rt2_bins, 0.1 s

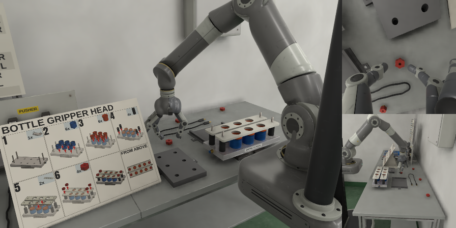R 595 115 49, 0 0 -100, 47 88 0, 51, tips 0 -41 176, 30 124 157, 0 33 178, -30 124 157. Base. Camera -268 625 524, 80 -48 -36, -53 -85 -4

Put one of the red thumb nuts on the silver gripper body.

0 128 128 128 128 128 128 194 128 135 127 128 125 130 128 120 126 128 125 130 128 128 128
